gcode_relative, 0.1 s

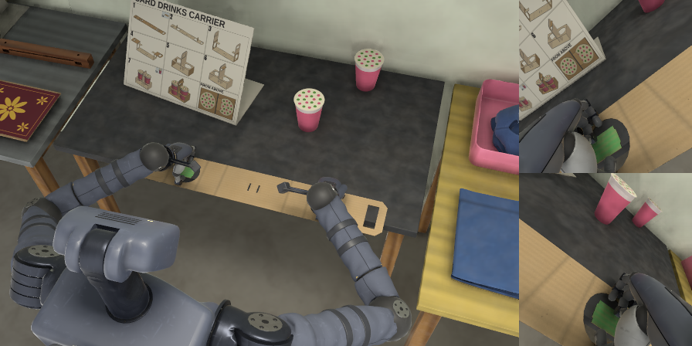R 598 -211 800, 0 0 -100, 100 2 0, 28, tips 16 17 107, 16 77 107, 6 43 74, -10 41 64, -21 40 58. L 590 195 799, 0 0 -100, -100 -2 0, 30, tips 16 -17 107, 16 -80 108, 6 -44 74, -10 -41 64, -22 -40 58. Base. Camera -233 -377 2104, 55 23 -81, 33 -94 -4

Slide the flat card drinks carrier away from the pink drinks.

T1 G91 G1 X0.1 Y0.0 Z7.3
T2 G91 G1 X0.3 Y0.2 Z7.9 A0.0 B0.0 C0.0 S28.7
T2 M100 (index) 0.1 1.6 0.0
T2 M100 (little) 0.9 0.1 0.6
